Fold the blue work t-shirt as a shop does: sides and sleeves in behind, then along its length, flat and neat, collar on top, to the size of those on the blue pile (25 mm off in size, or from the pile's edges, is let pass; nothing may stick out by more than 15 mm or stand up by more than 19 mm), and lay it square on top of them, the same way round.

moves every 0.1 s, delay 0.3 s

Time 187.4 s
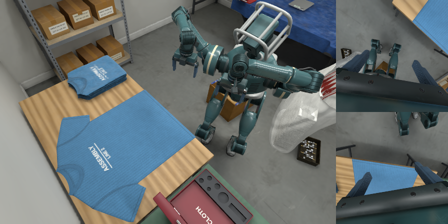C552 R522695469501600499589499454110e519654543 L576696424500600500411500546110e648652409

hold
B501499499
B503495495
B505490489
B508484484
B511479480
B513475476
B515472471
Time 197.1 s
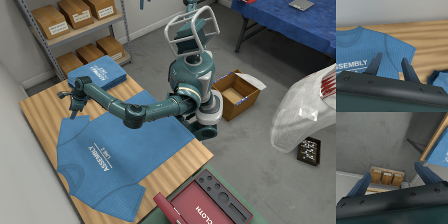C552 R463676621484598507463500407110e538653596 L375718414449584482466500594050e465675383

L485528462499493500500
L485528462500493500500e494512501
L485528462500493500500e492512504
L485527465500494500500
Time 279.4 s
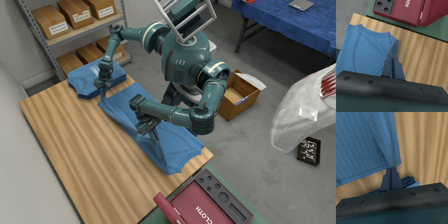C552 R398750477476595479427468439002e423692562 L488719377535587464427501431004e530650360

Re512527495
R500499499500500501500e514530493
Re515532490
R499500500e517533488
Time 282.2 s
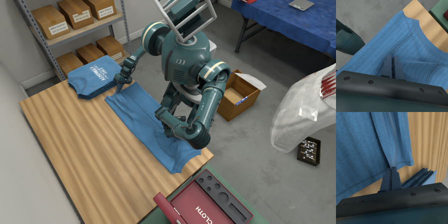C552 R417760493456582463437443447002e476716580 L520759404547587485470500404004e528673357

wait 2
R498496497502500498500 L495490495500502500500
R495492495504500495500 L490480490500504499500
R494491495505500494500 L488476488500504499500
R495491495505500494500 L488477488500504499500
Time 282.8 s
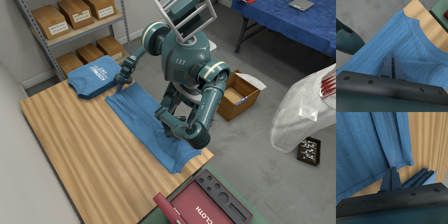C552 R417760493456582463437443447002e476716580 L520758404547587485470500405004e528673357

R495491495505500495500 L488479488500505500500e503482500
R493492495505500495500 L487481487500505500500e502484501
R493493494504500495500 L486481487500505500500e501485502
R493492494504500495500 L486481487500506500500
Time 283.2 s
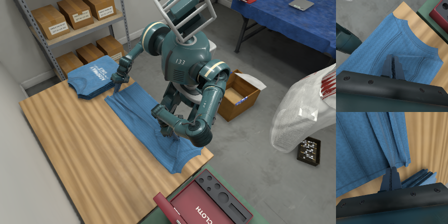C552 R415756491463587469433451444002e464717577 L515749400547587483465500406004e529666357

R493492494504500495500 L486481487499506500500
R492492494504500495500 L486482487499505499500
R492493494504500496500 L484484485500506499500
R492494493503500497500 L481485483500507500500
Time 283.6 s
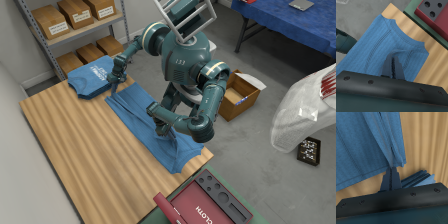C552 R412753489469592475429460441002e452717572 L509741394545587479457500410004e530659357

R491494493503500497500 L480485482500508500500
R491494493503500496500 L480485482500508500500
R491494493503500496500 L480485483500508500500
R491494493503500497500 L480486483499508500500
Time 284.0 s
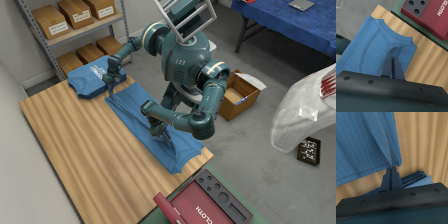C552 R408750486475595480427468439002e443717566 L502734388543587475449500414004e530655358

R491495492503500497500e485498486 L480490482499508500500
R491497491502500497500e484493488 L479494481500507500500
R490498491502500498500e486494489 L478495481500507500500
R490497492502500498500e487494489 L478495482500508500500
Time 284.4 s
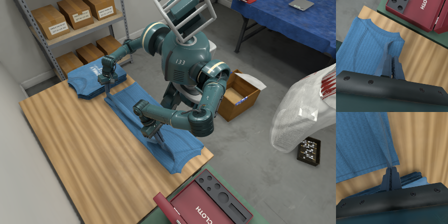C552 R404747483480597484426475438002e436717560 L493727380540586469439500421004e529652359

R490497492502500497500e486492489 L478495482500508500500
R490498492e489495489 L480496483500507500500
R494499495501500499500 L488498489500505500500
L496499496
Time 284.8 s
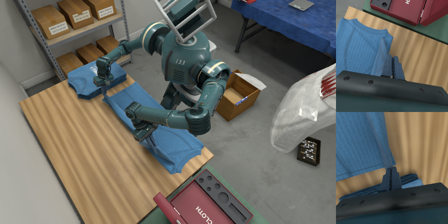C552 R400746479484598487425480437002e430714554 L483725372537586465431501428004e526652361

hold
R500500500 L500500500499500501500
hold
hold
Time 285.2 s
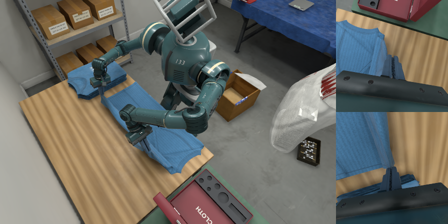C552 R397746477486598489424482437002e427713551 L478724367534586463425501433004e524652361

hold
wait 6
L498500499500501500500
R497501498501500499500 L490503493501505500500
R495502495501500498500 L482506487501509500500
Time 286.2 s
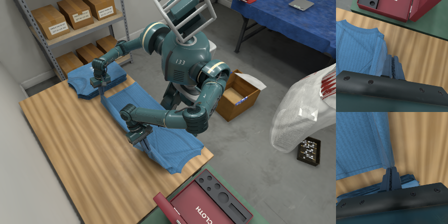C552 R397745477486598489425482437002e427713551 L478724367533586462425500433004e524651361

R494503494501500497500 L477507483500511500500
R494504495502500497500e494497492 L477508483500511500500
R494504495502500498500e492494492 L479511485500511500500
R493505494502500498500e493496492 L481514485500510500500
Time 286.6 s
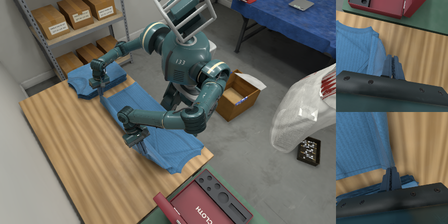C552 R396746475488599490424484437002e426714549 L472725363530587460420501440004e523653362

R493507494502500497500 L482516486500510500500
R493507495502500497500 L482516486499509501500
R494507495502500498500 L484517489499508501500
R494507495502500498500 L487518491500508501500
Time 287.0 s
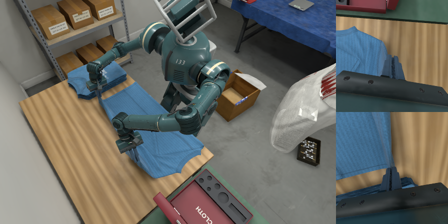C552 R393748473492599493424489436002e423712546 L463731357524587456412501453004e518656363

R495508495 L489518491500507500500
R495508496501500499500 L490517492500506500500
R497505498501500499500 L493511496500504500500
hold
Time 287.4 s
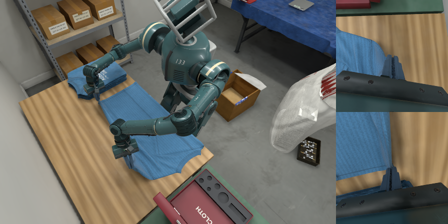C552 R391752471495600496423494436002e422713541 L457738352518587454406500465004e515661365

hold
hold
hold
hold
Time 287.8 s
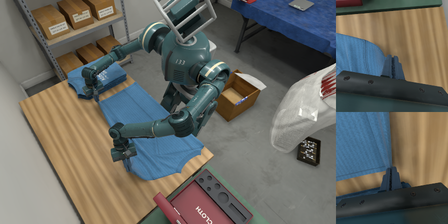C552 R390753470496600497423495436002e421714539 L454742350516587453405501469004e513664366

L500499500
hold
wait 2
R503498503500500501500 L507495505500498501500
R506495505499500501500 L514491511500495501500
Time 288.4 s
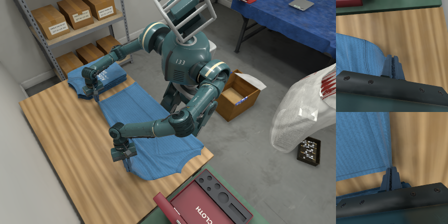C552 R390753470496600497423495436002e421714539 L454742350516587453405501469004e513664365

R507494506498500502500 L517489514500494500500
R507494506 L518490514500493500500
R507496506499501502500 L519492515500491500500e507489498
R507496507498501502500 L521492516500490500500
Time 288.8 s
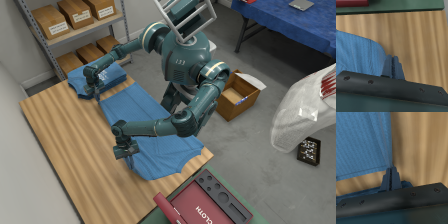C552 R391752471495600495423493436002e422714541 L458739353517587453406500465004e515662364

R508497508498500502500 L522492518500490500500
R509497508498500502500 L522492518500490500500
R509498507498500503500 L523495519500489499500
R509499507498500503500 L523498519500489499500
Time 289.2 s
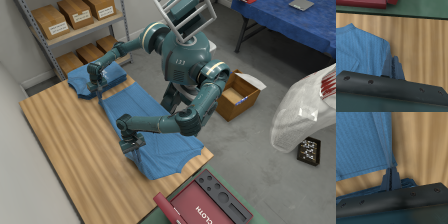C552 R394750474491599493423489437002e423712546 L467735360523587456412499453004e519658363

R509500507498500502500 L522500519500490500500
R509501508498500502500 L523501519501490500500
R509502508498500503500 L523504519501490500500
R509502508498499503500 L522507519500490500500
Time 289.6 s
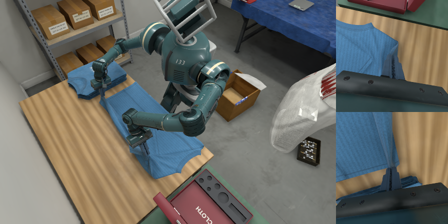C552 R398749477487599490424483437002e426710553 L477734368530587460420499439004e522656361

R509503508498500502500 L521508518500490499500
R509503507497500502500 L521509518500491499500
R509504507497500502500e509493515 L521511518500491500500
R509505507498500503500 L520513517500490500500
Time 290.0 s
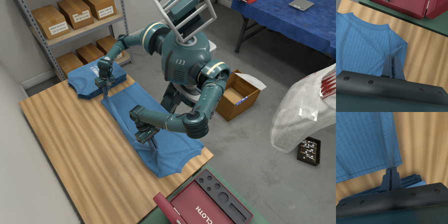C552 R402750481483598486425478438002e428707560 L487736376535587465430499428004e525657360

R508506507498500503500 L520514517501490500500
R508505507498500503500 L519515517501491500500
R509505507498500502500 L518515515500492500500e499507500
R508506507498500502500 L517515514500494500500
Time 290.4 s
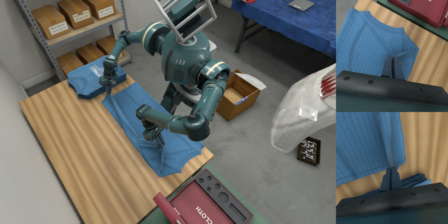C552 R406752484479596483426473439002e432704566 L496740384540587470441499419004e526660359

R507507507498500502500 L516515514501495500500
R507506506497500503500 L515514513500494500500
R505504503 L509508508500496500500
R502501501
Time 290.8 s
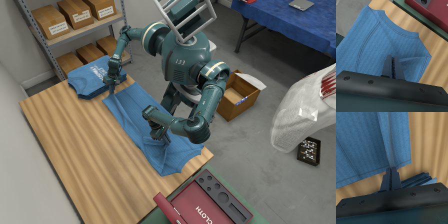C552 R410754487476595480427469440002e434699571 L504747391543587475450500413004e527663358

L500500500
hold
R500500500
hold
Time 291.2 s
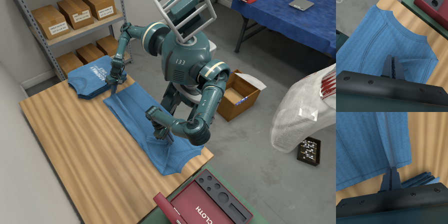C552 R411756488474594478427466440002e436695574 L507750393544587477454500411004e527666358

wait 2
R503502503499500501500 L504505504500498500500
R507505506 L507509507500497500500
R509506508499499502500 L509511509500497500500
R509505507498499502500 L509511509500496500500
R509505507498500502500e503487505 L509509508500496500500
R509505506499500502500e504492506 L508508507500497500500
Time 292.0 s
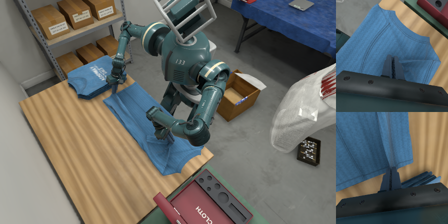C552 R413757490473594478428465440002e436693576 L509752395545587478456500410004e527668358

R508505506499500502500e507497506 L508507506500497500500
R507504506498500502500e510499507 L507507506501497500500
R504502504e507500505 L505505504501497500500
L502502502500499500500
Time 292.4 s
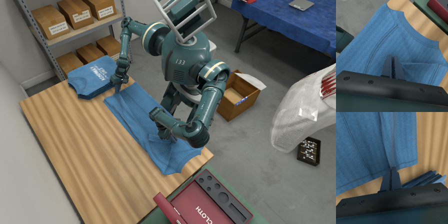C552 R417759493470592475429461441002e438688579 L513756398546587480461500408004e527671358

R500500500
hold
hold
hold
